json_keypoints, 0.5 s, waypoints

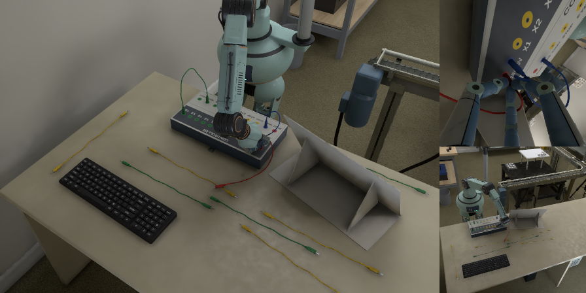R 380 288 90, -62 15 -77, -75 13 64, 6, tips 0 -17 146, 9 0 142, -7 0 141. Base. Camera 1336 759 1147, -58 -39 -71, -56 83 0
{"arm": {"points": [454.7, 269.3, 181.8, 389.6, 285.8, 81.6, 370.0, 289.2, 98.2], "thumb": [0.0, -16.7, 146.3], "index": [9.1, 0.5, 141.8], "middle": [-7.1, -0.2, 141.0]}, "base": [0.0, 0.0, 0.000]}

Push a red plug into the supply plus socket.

{"arm": {"points": [454.2, 269.6, 182.4, 400.2, 284.1, 72.7, 358.7, 291.4, 107.8], "thumb": [0.0, -20.7, 146.3], "index": [24.4, 17.3, 148.5], "middle": [-21.4, 13.4, 147.5]}, "base": [0.0, -0.1, 0.000]}
